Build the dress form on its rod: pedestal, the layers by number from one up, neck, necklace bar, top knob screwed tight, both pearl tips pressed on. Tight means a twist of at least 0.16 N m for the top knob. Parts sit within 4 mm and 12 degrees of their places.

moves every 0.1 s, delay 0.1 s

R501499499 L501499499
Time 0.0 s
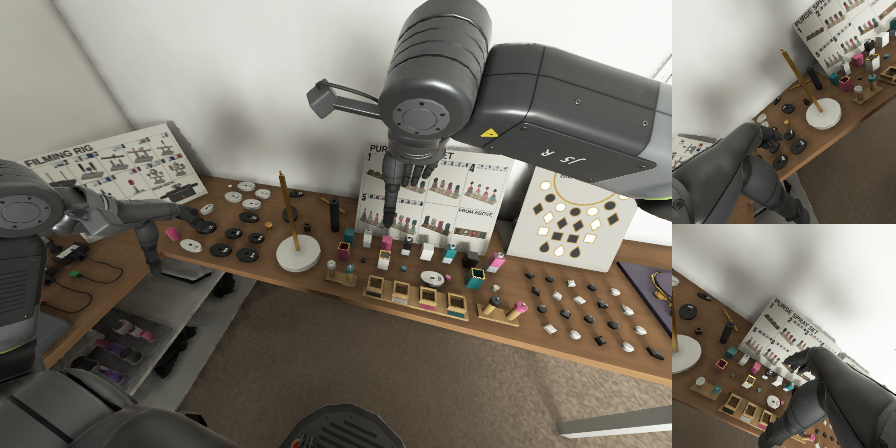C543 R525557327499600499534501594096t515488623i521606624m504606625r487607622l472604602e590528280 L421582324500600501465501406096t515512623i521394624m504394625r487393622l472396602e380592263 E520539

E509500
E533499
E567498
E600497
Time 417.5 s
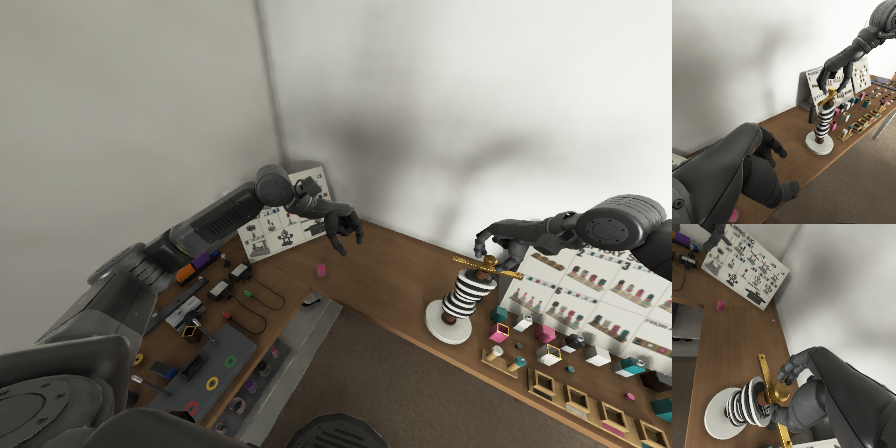C541 R593601335500600498449502586033t515523624i524570626m506571625r490542564l478540558e635555243 L509595342538584461427501431023t515479625i515427626m506457574r490460566l479461560e409585313 E515542

R498500499500452501500
R499498500501464501500r500499501l500499501
R498500499500481500500r500499501
hold
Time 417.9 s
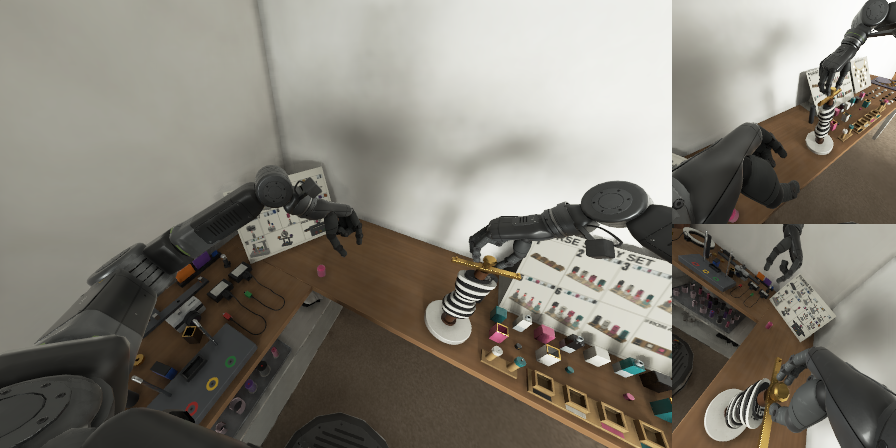C541 R593602335500600498415501552033t515523624i524570626m506571625r490540566l479539560e632558250 L509596342538584461427501431023t515479625i515427626m506457574r490460566l479461560e408585312 E515542

hold
hold
hold
hold
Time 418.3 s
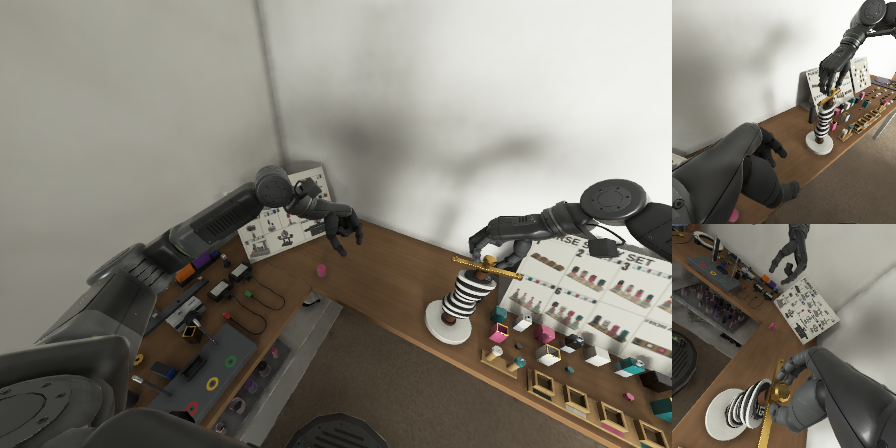C541 R593602335500600498414501551033t515523624i524570626m506571625r490540566l478539560e632558251 L509595342538584461427501431023t515479625i515427626m506457574r490460566l479461560e408585312 E515542

hold
Ri500498500
R500498499500501500500t500504501i500494500m500496501
Rt500504501
Rt500505500i500494500m500495500
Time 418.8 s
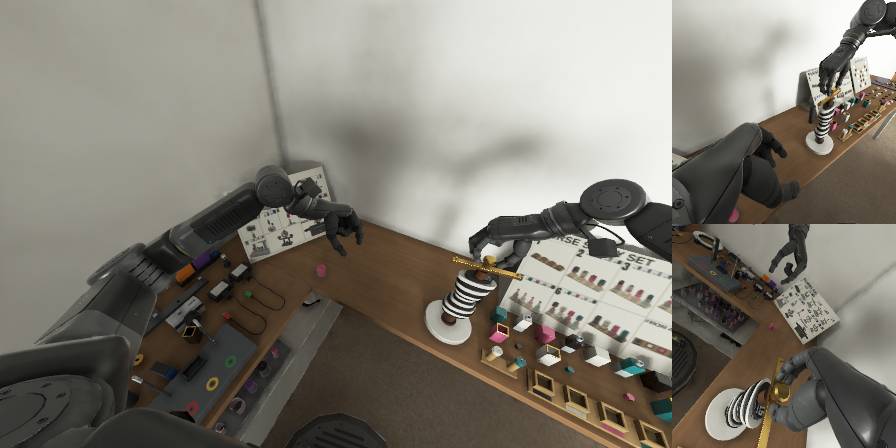C541 R593602335500600498415501552029t515525625i524567626m506569625r490540566l478539560e632557250 L509596342538584461427501431023t515479625i515427626m506457574r490460566l479461560e408585312 E515542

R499499499500501500500t500507500i500494500m500494500
Rt500502500i500499500m500494500
R500499499500502500500t500501499i500500499m500495500
R500499499500505500500t500505499i499495499m500499500
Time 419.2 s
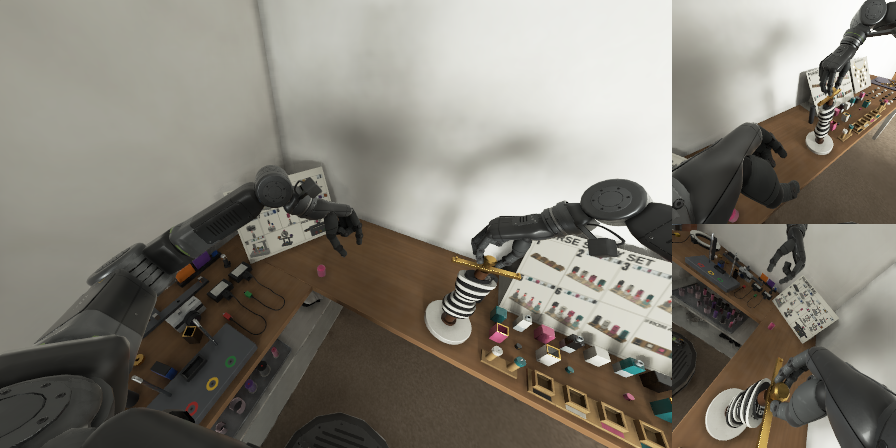C541 R593602335500600498415501553023t515527625i524565626m506563626r490540566l478539560e632557250 L509595342538584461427501431023t515479625i515427626m506457574r490460566l479461560e408585312 E515542

R500499498500520500500t501513497i499491498m500496498r500500499l501500499
R499499498500537499500t502520495i498488497m499493496r500500497l501500497e509491477
R499499498501546500500t503524493i498487496m499490496
R499498499501546500500i498487496r500500497l501500497
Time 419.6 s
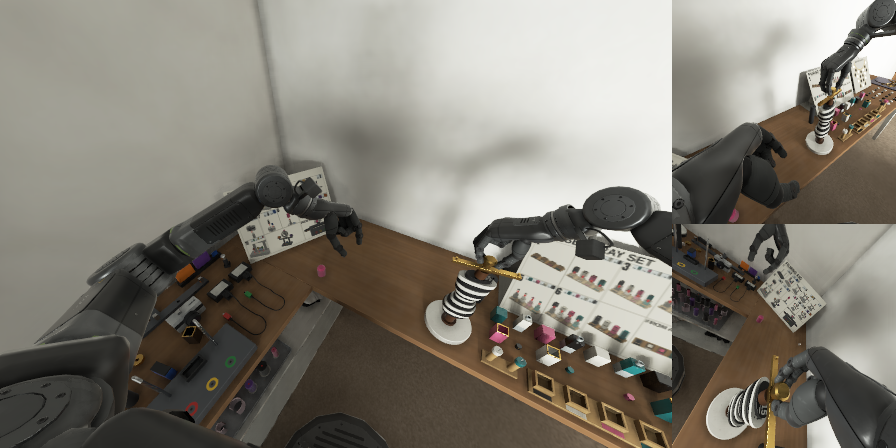C541 R593602335501600497438502578019t514529625i524563626m506562625r490540564l479539558e634555243 L509595342538584461427501431023t515479625i515427626m506457574r490460566l479461560e408585312 E515541

R499497499501546500500m500491496r500500497l501500497
R499497500500546500500t504521493i497487496
R499497500500547500500r500500497l500500498
R498497501501550500500t505521493m500490496r500501497l500500498
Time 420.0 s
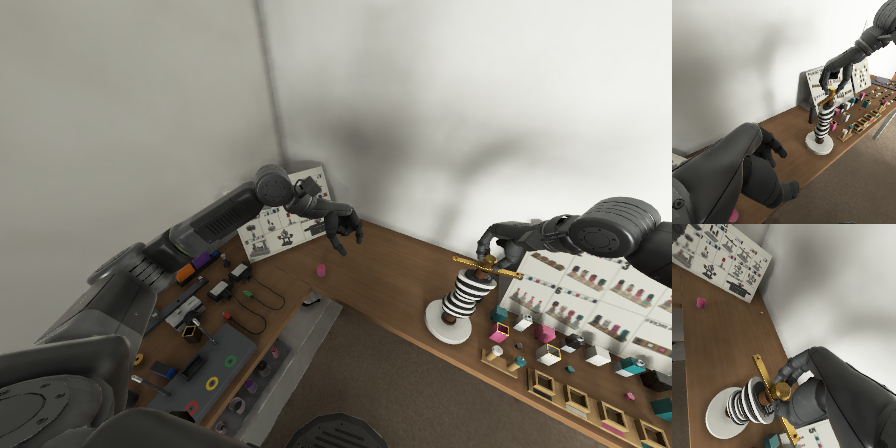C541 R593602335499600498495502600017t514530625i525562626m506562625r490540561l479539555e634553244 L509595342538584461427501431023t515479625i515427626m506457574r490460566l479461560e408585312 E515542

R498497501501552500500
R499497501501554500500
R499497501500555499500m499491496r500501498l500501499
R499497500500555499500e474499546
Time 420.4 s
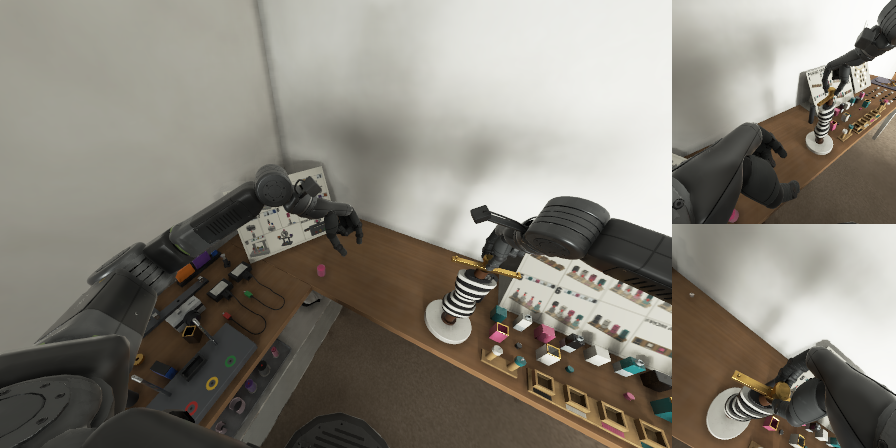C540 R593602335497600500561502579017t514530625i524562626m506562625r490541558l479539553e629554257 L509595342538584461427501431023t515479625i515427626m506457574r490460566l479461560e408585313 E515542

R499498500499555499500e472493545
R499498499499555500500r500501499l500501499e471480540
R499498499499552499500e469471537
R500496500500535499500
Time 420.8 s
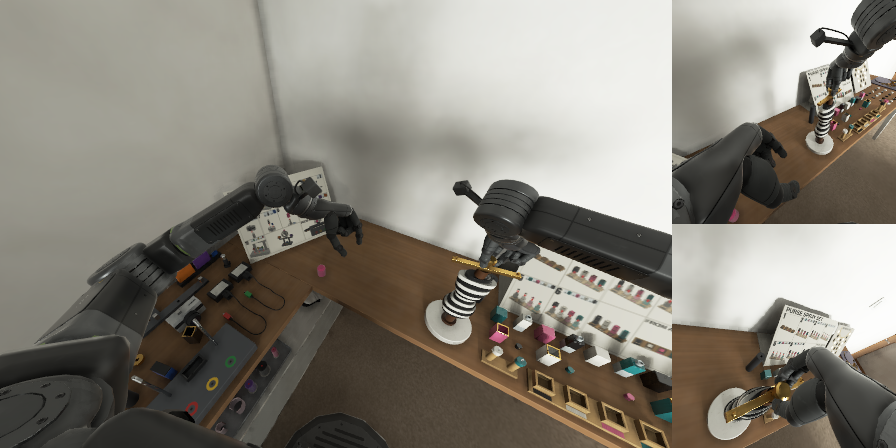C541 R593602335497600501599502516016t514531624i524562626m506561625r490542557l478540551e618548273 L509595342538584461427501431023t515479625i515427626m506457574r490460566l479461560e409585312 E515542

hold
R501497499499503500500
hold
hold
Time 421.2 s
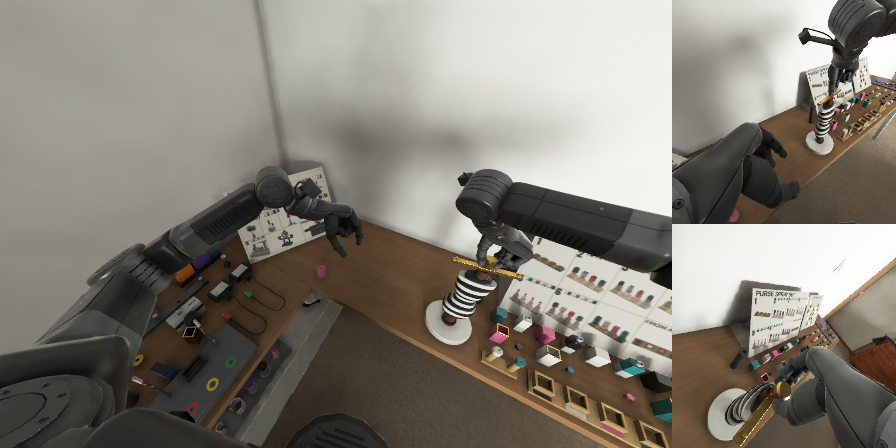C541 R593603335499600502600501495016t514531624i524562626m506561625r490542556l478541551e616547275 L509596342538584461427501431023t515479625i515427626m506457574r490460566l479461560e408585312 E515542

hold
R499496499t503511497i499494498m500496498e499493500
R500496498500499500500t499500500i500499500m500499500e499489499
R500495498500498500500t500499500i500501500m500501500
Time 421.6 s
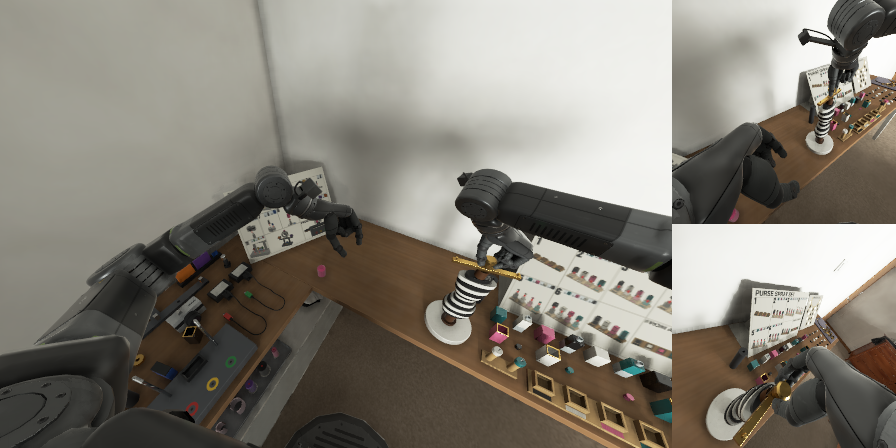C541 R593602335499600502600501495018t513530625i524562626m505562625r490542556l478541551e616544275 L509595342538584461427501431023t515479625i515427626m506457574r490460566l479461560e409585312 E515541

R500493499500494500500t500499500i500502500m500501500
R500493499499476500500t501499499m500502499
R500496499499455500500t501499499i499502499m500502499
R500499498500443500500t501494499i499508499m500507499r500499504l500499503e530496460
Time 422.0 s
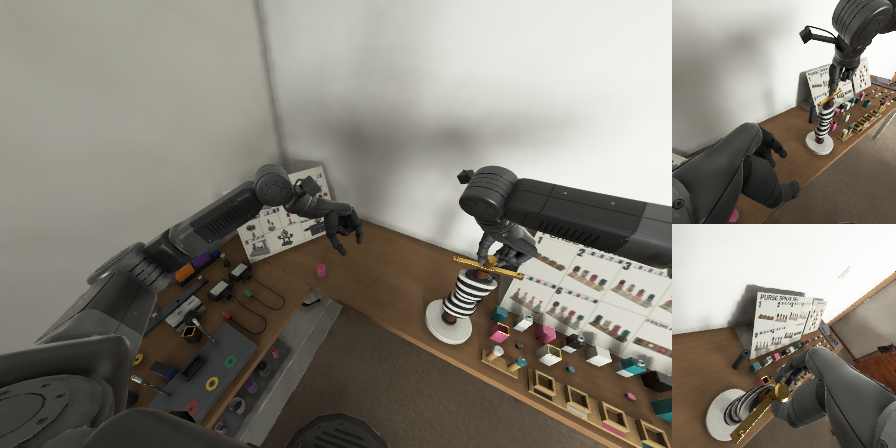C541 R593600335499600501596501526024t514526624i524565626m505566625r490542556l478541551e620542269 L509595342538584461427502431023t515479625i515427626m506457574r490460566l479461560e409585312 E515542

R500500498500440501500t501494500i500507500m501507500
R501500498500439501500t501496500i500504500m501504500r500497504l501498504
R500500498500440500500t501500500r500499505l501499505e524506453
R500499499501445500500t500501500m500499500
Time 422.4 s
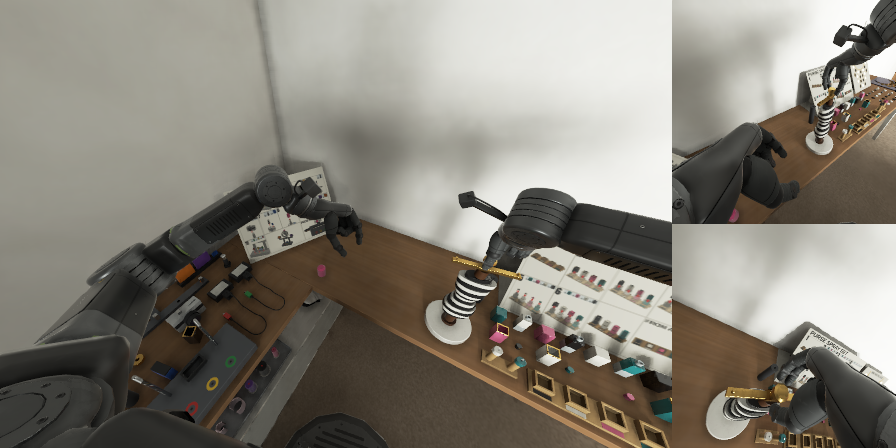C541 R593601335498600499555502583035t515521624i524571626m506572625r490540561l479539555e631543251 L509595342538584461427501431023t515479625i515427626m506457574r490460566l479461560e409585312 E515541

R499499499500449501500t500501500r500501503
R500499499500453501500r500500502l500500501
R500499499500456501500l500500501
R500499500501458501500
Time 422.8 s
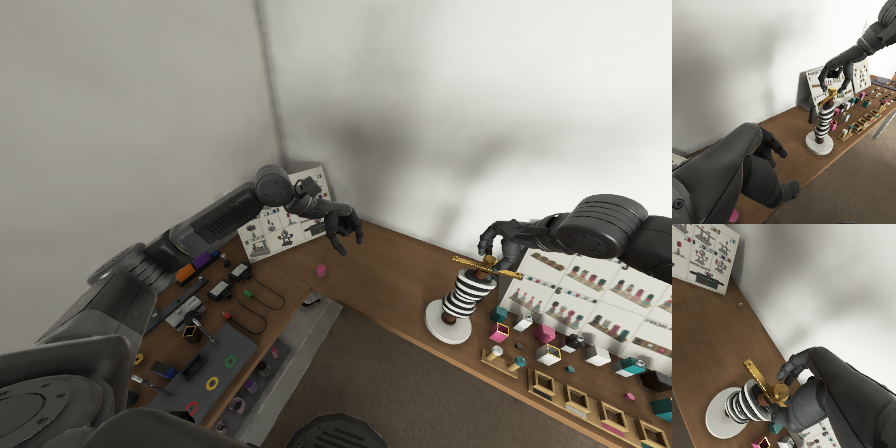C541 R593600335500600498482502598034t515522624i524571625m506571625r491540565l479539559e635545242 L509595342538584461427501431023t515479625i515427626m506457574r490460566l479461560e409585313 E515542

R500499500501459501500
R500498500501458501500e498516510
R499499499500457500500e495523518 Le500500500
R498499499500468501500
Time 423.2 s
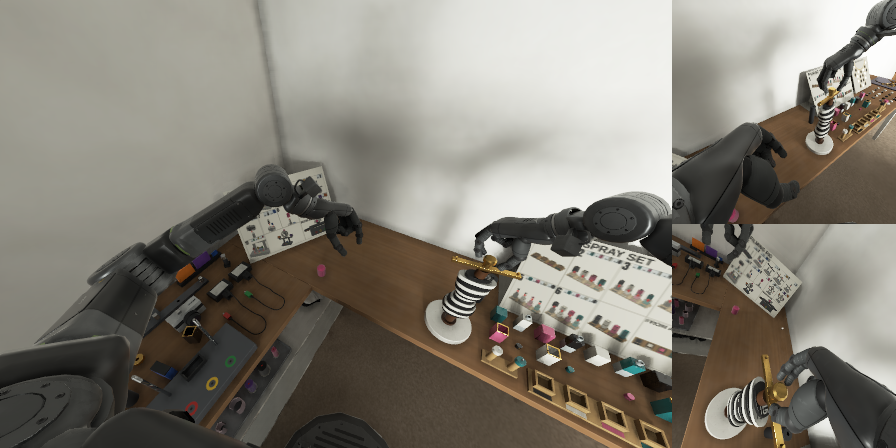C541 R593600335500600498437501578034t515522624i524571625m506571625r491540565l479539559e634551246 L509595342538584461427501431023t515479625i515427626m506457574r490460566l479461560e409585313 E515542

R498499499500484501500
hold
hold
hold
